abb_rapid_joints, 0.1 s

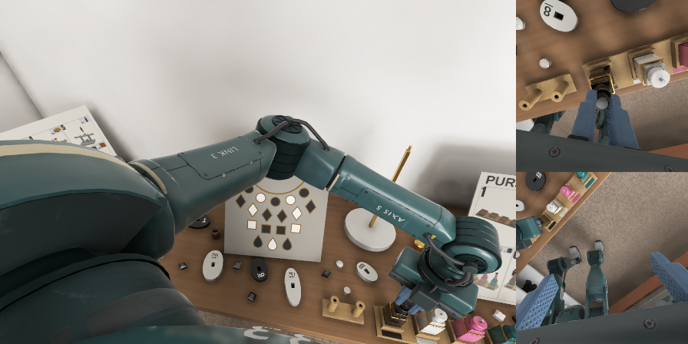R joints -21 137 35 115 -48 77 -137, 373 -242 413, 0 0 -100, 0 -100 0, 110. L joints 77 7 -100 83 -102 78 -101, 427 -35 111, 0 1 -100, 1 -100 -1, 14. Torso joints 448. Base. Head 42 42. Camera 91 56 623, 55 50 -67, 67 -74 0
T_ROB_R: MoveAbsJ [-20.7,136.6,34.7,115.4,-48.5,77.1,-136.7], vmax, fine, tool0;
T_ROB_R: g_MoveTo 110.0;
T_ROB_L: MoveAbsJ [76.6,6.9,-99.6,83.3,-102.2,77.9,-100.6], vmax, fine, tool0;
T_ROB_L: g_MoveTo 14.2;
Set_torso [447.9];
Set_base [0.0,0.0,0.0];
Set_head [42.0,42.0];

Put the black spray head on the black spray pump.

T_ROB_L: MoveAbsJ [76.2,6.8,-99.9,82.8,-102.6,77.4,-100.8], vmax, fine, tool0;
T_ROB_L: g_MoveTo 0.3;
Set_base [0.1,-0.2,0.0];
Set_head [41.9,42.0];
